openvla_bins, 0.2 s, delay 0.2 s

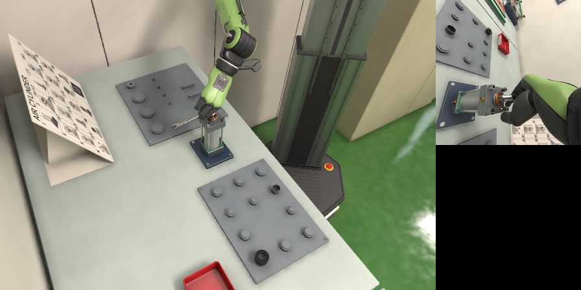R -44 -96 1014, -51 46 73, -17 78 -60, 6, tips 15 32 125, 15 62 126, 6 44 74, -10 40 66. Base. Camera 881, 3 -64 -77

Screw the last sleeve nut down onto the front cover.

128 128 128 128 128 128 10 128 130 127 129 126 127 128 128 128 128 128 128 128 128 128
